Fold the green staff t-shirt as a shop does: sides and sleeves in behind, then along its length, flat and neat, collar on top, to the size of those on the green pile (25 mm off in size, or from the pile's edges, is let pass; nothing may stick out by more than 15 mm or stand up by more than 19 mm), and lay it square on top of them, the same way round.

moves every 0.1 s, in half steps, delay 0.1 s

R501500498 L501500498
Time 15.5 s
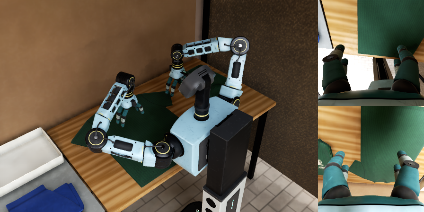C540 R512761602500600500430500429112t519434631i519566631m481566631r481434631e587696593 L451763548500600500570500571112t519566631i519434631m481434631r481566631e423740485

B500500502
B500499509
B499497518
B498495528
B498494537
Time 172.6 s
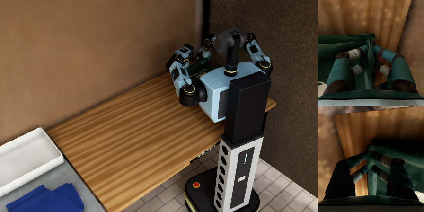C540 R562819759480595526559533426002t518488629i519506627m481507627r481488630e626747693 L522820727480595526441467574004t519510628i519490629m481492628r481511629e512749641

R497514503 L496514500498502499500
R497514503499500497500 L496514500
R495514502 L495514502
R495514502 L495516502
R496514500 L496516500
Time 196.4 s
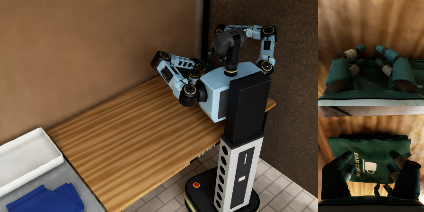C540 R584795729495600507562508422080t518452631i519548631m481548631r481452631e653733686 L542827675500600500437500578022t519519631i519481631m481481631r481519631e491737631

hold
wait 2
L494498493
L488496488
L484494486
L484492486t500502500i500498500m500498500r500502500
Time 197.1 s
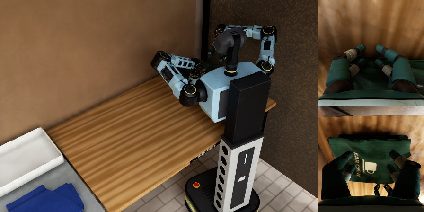C540 R585795729495600507562508422080t518452631i519548631m481548631r481452631e653733686 L542827675500600500437500578022t519519631i519481631m481481631r481519631e489736630

L489490491
L493486497t500505500i500496500m500495500r500504500
L497476503
L498466505t500506500i500494500m500494500r500506500
L500454511502500501500
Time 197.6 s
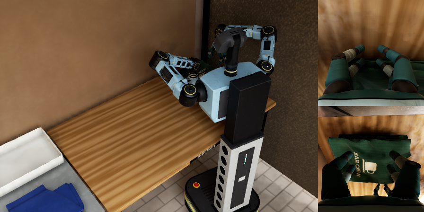C540 R584795729495600507562508422080t518452631i519548631m481548631r481452631e653733686 L540824674500600500437500578030t519523631i519478631m481477631r481522631e488734629

L499450513t500505500i500494500m500494500r500506500
L499450517504500502500t500504500i500495500m500495500r500505500
L502452521t500505500i500494500m500494500r500506500
L505456524503500503500t500506500i500493500m500493500r500507500
L507460527503500503500t500505500
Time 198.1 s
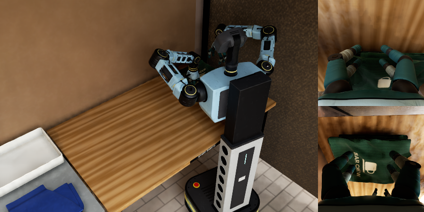C540 R584795729495600507562508422080t518452631i519548631m481548631r481452631e653733686 L540813678499600502437498578044t519530631i519470631m481470631r481530631e489730628

L509462533505500504500t500508500i500492500m500492500r500508500
L511462538t500505500m500495500
L515464544505500502500t500509500i500491500m500491500r500509500
L518464548505500502500t500505500i500495500m500495500r500506500
L520466553505500502500t500509500i500490500m500490500r500510500
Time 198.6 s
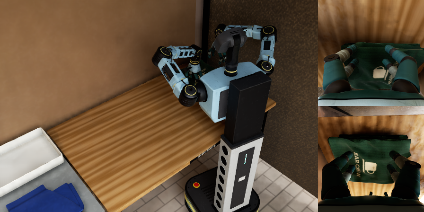C540 R584795729495600507562508422080t518452631i519548631m481548631r481452631e653733686 L543805687497600504437495578066t519542631i519459631m481459631r481541631e494729631

L520468553505500502500
L516478538i500494500
L507488519504500502500
Lr500501500
hold
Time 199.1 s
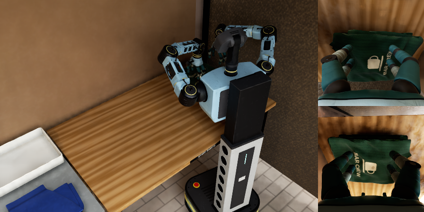C540 R585796729495600507562508422080t518452631i519548631m481548631r481452631e653733686 L545801695495600506437492578079t519547631i519452631m481452631r481548631e500729633

hold
hold
R488516484t500505500i500496500m500496500r500504500
R475532467498500499500t500511500i500490500m500490500r500510500
R465544456497500497500t500511500i500489500m500489500r500511500
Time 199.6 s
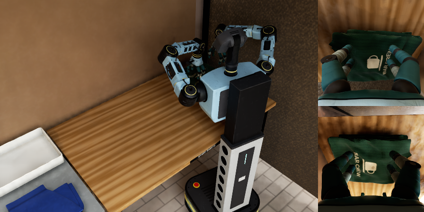C540 R584797728495600507562508422076t518454631i519547631m481547631r481453631e652733687 L545801695495600507437492578079t519548631i519452631m481452631r481548631e500729633

R463546455495500496500t500509500i500489500m500489500r500511500
R466544458i500489500m500489500r500511500
R469542462496500498500t500510500i500488500m500491500r500512500
R475540467496500498500t500511500i500488500m500489500r500512500
R477540472496500498500t500508499i500490498m500490498r500510498
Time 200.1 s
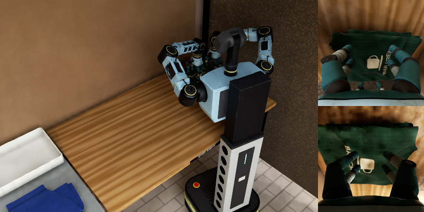C540 R577806720498600504562504422046t518468631i519531632m481531631r481469632e646735689 L545801695495600507437492578079t519548631i519452631m481452631r481548631e500729633

R483538479496500498500t500504500i500495500m500495500r500505500
R488536484496500498500t500505500i500494500m500495500r500506500
R494536489496500498500m500496500
R497536492t500505500i500495500m500495500r500505500
R498536495t500505500m500495500r500504500
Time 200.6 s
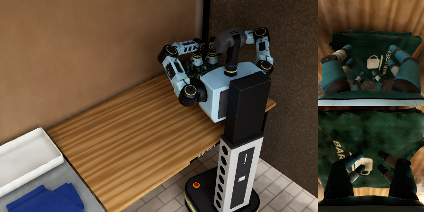C540 R574815716499600501562501422027t518478631i519521631m481522631r481479631e643738691 L545801695495600507437492578079t519548631i519452631m481452631r481548631e500729633

R498536495t500510497i500484494m500485495r500516494
R497532497500500500500t500502500i500499500m500498500r500501500
R498530495499500497500t500507498i500489497m500489497r500511497
R499522497t500497501i500506502m500505502r500494502
R499516497
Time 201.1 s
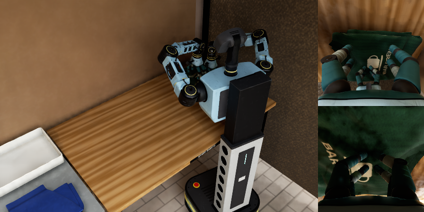C540 R573822716500600500562500422010t518486630i519512629m481513629r481488629e641741691 L545801695495600507437492578079t519548631i519452631m481452631r481548631e500729633

Rt500495502i500508502
Lt500497500i500504500m500504500r500496500
R501494498i500505501m500503501r500497501 L497500501t500494500i500510500m500511500r500489500
R501484498t501497501i500504501r500497501 L493504506499500497500t500496500i500504500m500505500r500495500
R500470500i500503501r500496501 L485508515500500496500t500496500i500505500m500505500r500495500
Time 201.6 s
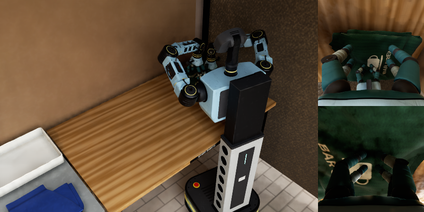C540 R574823716501600500562500422019t518483631i519518631m481517631r481483631e641741691 L545801695495600507437492578071t519544631i519457631m481457631r481543631e500730634

R500462500i500501501r500498501e500478496 L479512521500500496500t500495500i500507500m500508500r500493500
R500460500t499500500i500499500m500499500r500499500e502478495 L473516527500500496500t500485498i500523497m500523497r500477497
R502464501t500495500i500504500m500506500r500495500 L470520533500500496500t500495500i500505500m500505500r500495500
R508476510i500505500r500494500 L466524537500500496500t500495500i500503500m500503500r500497500
R514486522i500504500r500495500 L464528541500500496500t500493500i500508499m500508499r500492499
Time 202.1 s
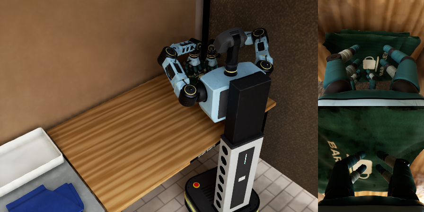C540 R574816717501600500563500422029t519477632i519522631m481522631r481478631e642738691 L540805702499600505437495578049t519534631i519469631m481470630r481531631e500735635

R523494537t500491500i500510500m500510500r500490500 L464530541500500496500t500484497i500522495m500522495r500478495
R530496546t500496500i500505500m500505500r500496500 L467530540502500495500t500495500i500505500m500504500r500496500
R533496554t500487500i500514500m500514500r500486500 L469530534502500495500t500499500i500499501m500499501r500501501
R533496554t500496500i500504500m500504500r500496500 L473530532t500496500i500503500m500503500r500497500
R528496545t500486500i500514500m500515500r500485500 L479528523502500496500t500497501i500501502m500501502r500499502
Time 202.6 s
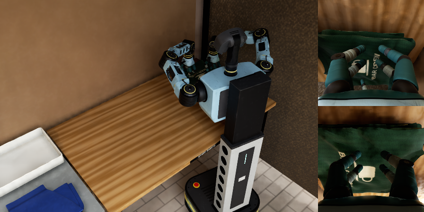C540 R580815727501600500563499422051t519466632i519534632m481533631r481467632e644739691 L533811711503600505437498578031t519525630i519478630m481478630r481522630e501742638

R522498534t500489499i500512499m500512499r500488499 L485528515502500496500t500496501i500502501r500498501
R513504521 L492528507t500498500i500503500m500503500r500497500
R505510509 L495528502501500498500t500488496i500518493m500518493r500482493
R501520503m500503500 L498532499t500499500i500499500m500499500r500501500
R501530498i500501500r500499500 L498532499498500499500
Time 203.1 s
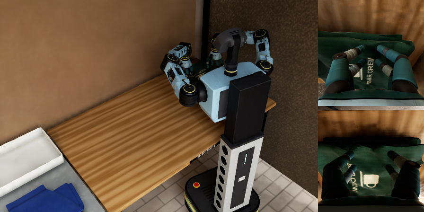C540 R583816732501600500562499422074t519455631i519545631m481545631r481455631e644741691 L531818713505600505437499578009t519515629i519490628m481490628r481510628e503747639

R501536498 L499532497
R499536497 L501530498
R499530497 L499524497
R500522496 L499518497
L497508497501500498500
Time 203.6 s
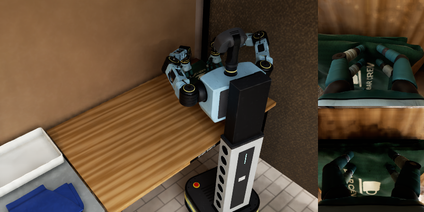C540 R583823732501600500562499422074t519455631i519545631m481546631r481455631e643744692 L531823713505600504437500578023t519520631i519481631m481481631r481520631e504751640

R499506497t499499500 L499504497
hold
Li500498501
Lm500499501
Rm500499500 Lt500501501m500498501r500501501
Rt500498501r500500501 Li500498501
Ri500501501 L499504497t500502501
hold
Lt500502500i500497501m500499500
R500494500i500499500m500498501r500501500 L499496497
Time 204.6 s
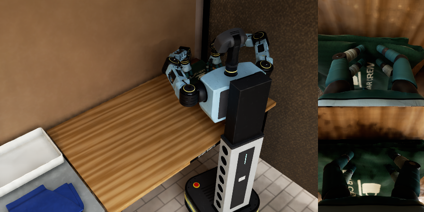C540 R583824732501600500562500422075t518454632i519545632m481545631r481454632e643744692 L531824713506600504437500578023t519520631i519481631m481480631r481520631e504751640

R498478499t500503500i500493500m500492501r500507500 L499480497
R498464499t500507500i500488500m500487500r500512500 L499466497
R499458497t500509499i500485499m500485499r500514499 L499458497i500497501
R499460497t500507499i500489499 L500460496t500499500i500499500
R499466497t500507499i500492499m500493499r500507499 L499466497i500501500m500501500
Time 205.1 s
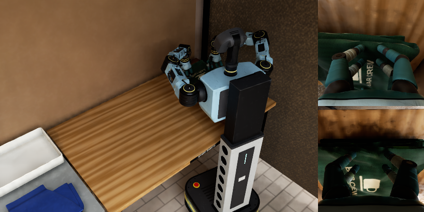C540 R583817732501600500562500422052t518463631i519531631m481531631r481467631e644742691 L531817714506600505437500578027t519521631i519478632m481479631r481521632e503748639

R494474504t500504500i500497500r500503500 L496476500502500501500t500497500i500505499m500504499r500495499
R486484516502500501500t500501500i500503500m500503500r500498500 L490484507505500502500t500493498i500513496m500512496r500487496
R473488532503500503500t500502500i500503500r500498500 L487490514509500504500t500496499i500507498m500506498r500493498
R458492549505500504500 L481492522512500503500t500488496i500518493m500518494r500482493
R450492563505500504500t500505500i500495500m500496500r500505500 L476492529512498503500t500497501i500501502m500500502r500500502
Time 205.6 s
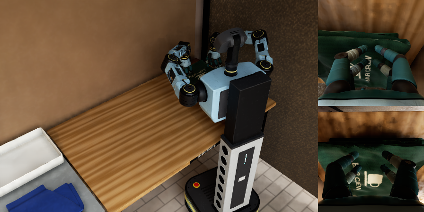C540 R579814737499600501562501422049t518467631i519532631m481532631r481467631e639742692 L529814716504600508437496578010t519514630i519488629m481489629r481511629e503747639

R445494569505500502500t500505500i500495500r500505500 L473494532512498503500t500500501i500497502m500497502r500504502
R449496565507500503500t500512500i500488500m500488500r500512500 L475496531512498503500t500497499i500504499m500504499r500496499
R457498551507500503500t500504499i500495499m500495499r500505499 L480498524514500504500t500498501i500500502m500500502r500501502
R472500533506500505500t500513497i500481495m500481495r500519495 L487500514512500503500t500494498i500510496m500510496r500490496
R485506515t500504500i500496500m500496500r500504500 L493506506t500487494i500520489m500519489r500480489
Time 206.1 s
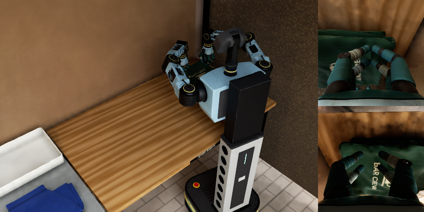C540 R569814751497600504562505422023t518479629i519518629m481518629r481481629e623747692 L524814723502598517437488577000t519508630i519494629m481493629r481507629e504747640

R494518504504500502500t500503501m500498501 L496516500t500499499i500503499m500503499r500497499
R498528499t500502500i500496500m500496500r500504500 L499528497t500494497i500510495m500511495r500489495
R500538500t500513495i500480492m500481492r500520492 L499536497t500502501i500499501m500499501r500500501
R501542498t500500501i500502501m500502501r500499501 L499538497t500495499i500507497m500508497r500492497
R499538497r500494502 L499536497t500491496i500513493m500514492r500485492
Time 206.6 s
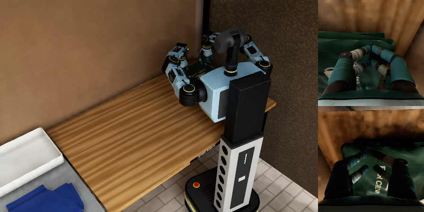C540 R568820751496600505562506422003t518488628i519507627m481508626r481492627e621750692 L524820723502598518437487576000t519509629i519495629m481493629r481506629e505751640

R500530496t500492503 L500528496t500491496i500513494m500514493r500486493
R500518496 L500518496t500502501i500497502m500499501r500501501
Ri500504501 Lt500499500i500502500m500503499r500497499
R500498496i500504501m500503501 L500498496i500504498m500505498r500495498
R500488496i500505501r500498501 L499486497i500503499m500505498
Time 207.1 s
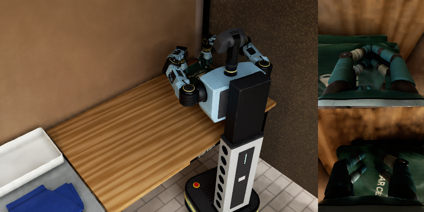C540 R568824751496600505562506422020t518480631i519517630m481518630r481481631e620752692 L524823723502598518437487576000t519509630i519496629m481493629r481506630e505753640

R499476497502500501500i500506501m500504501 L499474497501500503500i500502500m500503499r500496499
R499462497 L499460497t500499500i500501500r500497499
R499454497i500504501 L499454497i500501500m500502500r500498500
R499454497502500501500i500500501m500499500 L497456497502500501500t500502501i500495501m500497501r500504501
R496464505505500504500t500502500i500496499m500496499r500505499 L496466500504498502500t500501501m500497501
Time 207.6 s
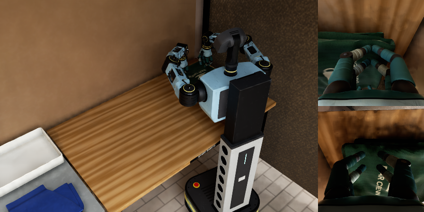C540 R568817752496600506562507422026t518480631i519523632m481521631r481480631e622749692 L524816724500598519437486576000t519509630i519494630m481493630r481507630e504749640

R489478515509500509500t500510497i500484494m500484494r500516494 L492478507508498506500
R480488526515500511500t500504500i500494499m500495500r500506500 L489488515510498507500i500498501
R472492538517500512500t500503501i500497501m500497501r500503501 L485494524511498509500
R469494541518500513500t500501502i500500503m500501503r500500503 L482496525513498510500
R472496538518500514500t500503501i500498501m500498501r500502501 L483496523513498510500
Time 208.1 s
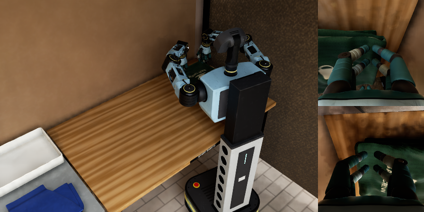C540 R563814758489598515562519423013t518485631i519515631m481514631r481487631e620749692 L521813728495597525437477574004t519510631i519490631m481490631r481510631e506748640

R480500526515500511500t500505500i500496500m500496500 L489500515512500508500
R490506513t500505498i500493497m500493497r500507497 L495506506
R497518503t500509496i500486494m500486494r500514494 L497516501
R498528499t500502499i500498499m500498499r500503499 L499528497
R499536497502500501500t500504499i500495498m500495498r500506498 L499536497
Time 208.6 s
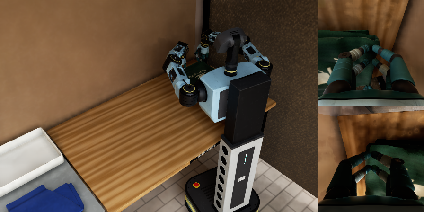C540 R561816762484596521560526425000t518493629i519506628m481507629r481494629e618751692 L520816730492595530438472573004t519510631i519490631m481490631r481510631e506749640

R499538497t500506498i500492497m500490496r500510496 L497540497
R500536496r500510495 L499536497
R500528496t500496502i500504503m500503502r500495502 L500528496
R502518495 L500518496
R502510496i500504502
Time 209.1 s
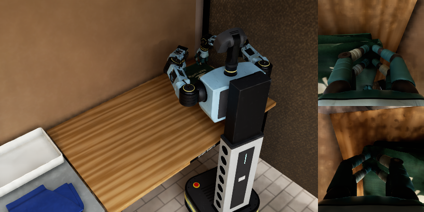C540 R560824762484596521560527425001t518491631i519508630m481508630r481492631e617755692 L519823730492595530438472573003t519510631i519491631m481490631r481510631e507753641

Rm500503501 Li500499500
Ri500503501
Rm500504501
Ri500504502m500504502 Li500498501m500499501
Ri500505502
Rt501499500m500505502 Li500497501
hold
Ri500505502
R500500496m500505502 Li500497501
R500492496i500506502 L500492496m500498500
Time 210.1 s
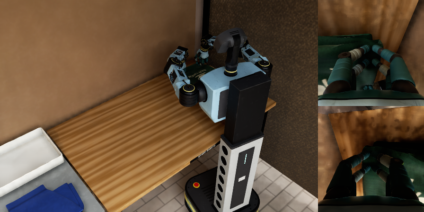C540 R560824762483596522560527425003t519490631i519509631m481509631r481490631e617755692 L519823730492595530438472573003t519510631i519491631m481491631r481510631e508753641

R502482496i500506501m500506502 L500484496t500501500i500496501
R502476496i500506501m500506502 L500476496m500497501
R502470495t499499500i500505501m500505501r500499500e500482500 L500472496i500496501m500498500r500501500e499494502
R502468495i500501500m500501500e498480499 L500470496i500499501m500499500e506480501
R502466495t499496500i500501499m500501499r500496500 L500468496t500504500i500498500m500497500r500504500e507482503
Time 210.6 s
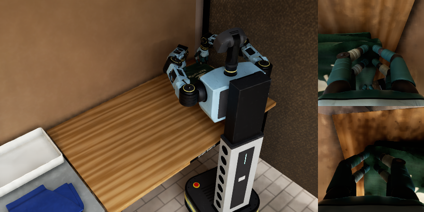C540 R561819762484596522560527425009t519489631i519515632m481514632r481490631e618752692 L520819730492595530438472573008t519511631i519487632m481488631r481511631e507751640

R501468494t500497500i500500499 L500468496
R501468492t500494500i500503499m500503499r500494500 L502468495497500501500t500506500i500496499m500495500r500506500
R503468488498500499500t500491500i500507500m500508499r500491500 L502468490494500499500t500509500i500492500m500491500r500509500
R507466485496500498500t500495500i500505500m500505500r500494500 L507468485492500499500t500505500i500495500m500495500r500506500
R510464483t500487500i500513500m500513500r500486500 L511466481491500500500t500513500i500486500m500487500r500514500
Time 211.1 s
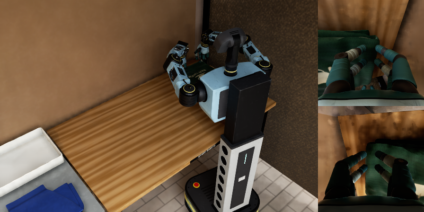C540 R561812761484597520560526425023t518480631i519520631m481520631r481481631e620748692 L520812729492596527438474574023t519520631i519481631m481480631r481520631e507747640

R513464475495500496500t500495500i500506500m500505500r500494500 L513466475491500500500t500504500i500495500m500495500r500505500
R515464472t500485500i500516500m500516500r500484500 L518466471491500500500t500515500i500485500m500485500r500515500
R519464467495500496500t500496500i500505500m500505500r500495500 L519464467491500500500t500503500i500496500m500495500r500504500
R521464463t500486500i500515500m500515500r500485500 L522466461489500500500t500514500i500485500m500485500r500515500
R524464460496500498500t500496500i500505500m500505500r500495500 L523464458490500498500t500503500i500495500m500495500r500504500
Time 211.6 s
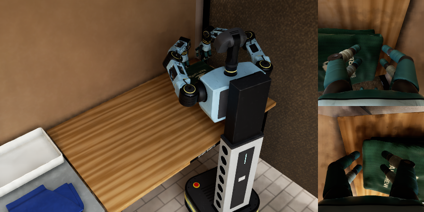C540 R564805756486597519561523424048t518467631i519532631m481532632r481468632e627742692 L524805724491597521438478575047t519532632i519469632m481469632r481531631e506741639

R526464457495500498500t500485500i500515500m500515500r500485500 L527464455490500498500t500515500i500485500m500485500r500515500
R526464457t500484500i500517500m500517500r500483500 L527464455492502499500t500517499i500482499m500482499r500518499
R518474469497500497500 L517474466494502499500
R511486481m500510499r500490499 L509486480496500500500
Ri500504499 Lt500503500r500505500
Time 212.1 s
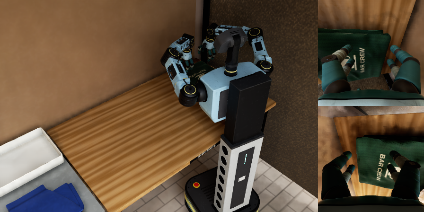C540 R569799749488598517561521424087t518448631i519551632m481551632r481449632e635737691 L529799717492598516438482576087t519552631i519449631m481448631r481551631e504735637

Li500498500
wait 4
R499498497
hold
hold
R516508479496500498500t500504500i500494500m500495500r500505500 L510498483498500499500
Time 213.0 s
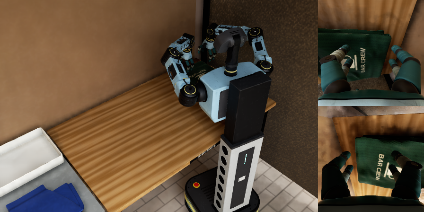C540 R569799749488598516561520424089t518447631i519553631m481553631r481447631e635737691 L529799717492598515438483576090t519553631i519447631m481447631r481554631e504735637

R532520462494500495500t500510500i500489500m500489500r500511500 L520498470
R545528448490500493500t500511500i500489500m500488500r500512500 L528496458
R546530446490500493500t500503500i500494501m500493501r500507501 L529496456498500499500
R542532451489500491500t500513499i500478498m500478498r500522498 L529496456496500498500
R537532455489500491500t500509500i500490500m500491500r500509500 L528498458
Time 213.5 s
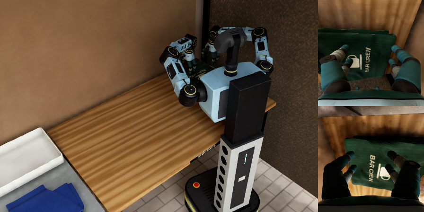C540 R576804741491599512562515423070t518456631i519542631m481542631r481458631e644737690 L533799710492599515438484576090t519553631i519447631m481447631r481554631e502732635

R531532461489500491500t500511500i500489500m500489500r500511500 L527498459495500498500
R526532466488500492500t500512500i500492500m500492500r500508500 L527498459
R520532474488500492500t500512500i500495500m500490500r500510500e497508503 L527498459
R515532481489500491500t500505500i500495500m500495500r500505500e488506503 L526496461496500498500
R508532488t500505500i500495500m500495500r500505500 L524496465
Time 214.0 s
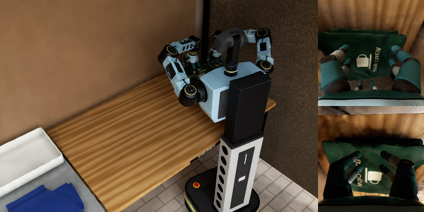C540 R583811734497600503562504422036t518475631i519527631m481525631r481474631e646739690 L539799702493599512437486577090t519553631i519447631m481447631r481554631e500729633

R503534493495500496500t500507498i500490498m500491498r500509498 L524498465496500498500
R501538494t500512496i500483495m500483495r500517495 L524498467496500498500
R500540496t500503499i500496499m500496499r500504499 L521498468496502498500
R500538496t500496501i500504501m500504501r500496501 L520496470496502498500
R502534496i500508503 L518498471496500498500
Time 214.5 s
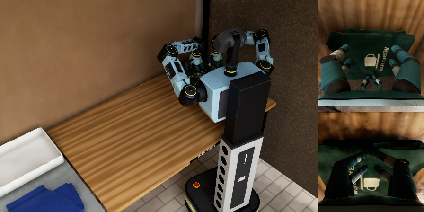C540 R584820733500600500563500422015t518483629i519515629m481514629r481486629e644742691 L545798696494599510438488577090t519553631i519447631m481447631r481554631e500727632

R502526496500500500500r500494502 L517498472496500498500
R501518498499500497500m500503501 L515498476496500498500
R499510497t500499501 L513498480496500498500
Ri500502501 L513498482496500498500
R499504497500500500500m500502501r500498501 L511500485496500498500
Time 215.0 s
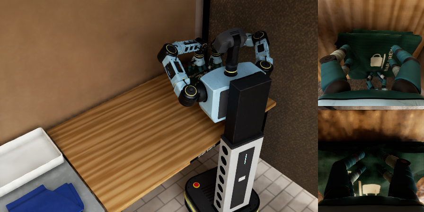C540 R584824733501600500563499422025t518479631i519521631m481521631r481479631e643744692 L548798691495600508438491578090t519553631i519447631m481447631r481554631e500726632

Ri500503501 L508500488
R500496496t500498501m500503501r500497501 L506500492496500498500
R500486496 L503498493
R500472496
R500460496t501498500i500503500
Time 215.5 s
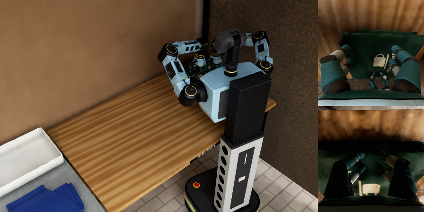C540 R584822733501600500563499422028t518478632i519522631m481522631r481478631e644743691 L550798689496600505438493578090t519553631i519447631m481447631r481554631e500726632

R500456496i500501500m500501500r500499500
R503460493
R509474484502500501500t500501500i500499500m500499500
R516484474504500502500t499500500m500500499
R528494458503500503500
